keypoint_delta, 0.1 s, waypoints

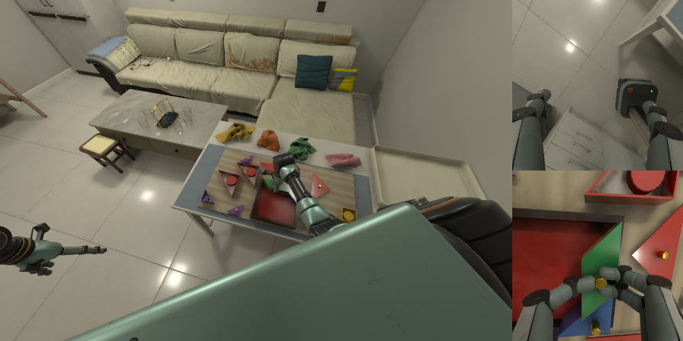R 103 779 433, -3 99 11, 17 -10 98, 1, tips 0 -10 128, 12 10 131, -12 7 130. L -573 606 69, 0 100 0, 94 0 34, 126, tips 0 75 145, 12 -74 147, -12 -74 147. Base. Head -20 56. Camera 1635, 0 83 56, 100 0 0

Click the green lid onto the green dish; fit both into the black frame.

R501518504501499505499500496t500508495i500491495m500496498 L500500500500500500500500500 B500500500 E502500
